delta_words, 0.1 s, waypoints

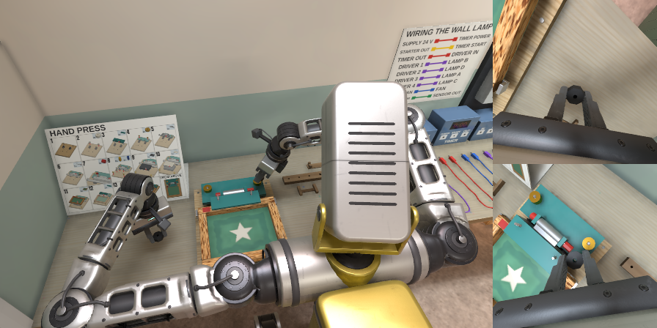R 26 687 678, -36 91 18, 45 0 89, 27. L -278 727 482, 0 100 0, -84 0 -54, 27. Base. Camera 814, -2 68 73, 100 3 0

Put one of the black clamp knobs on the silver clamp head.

R left 22 up 2 near 29 ccw 6 close 10 L left 1 tipaway 0 close 10 B500500500
